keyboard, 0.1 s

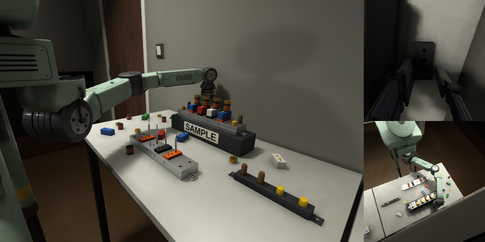R 129 304 892, 0 100 0, 63 0 78, 35. Base. Camera 1175, 0 32 95, 100 -1 0

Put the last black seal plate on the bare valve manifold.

> x22
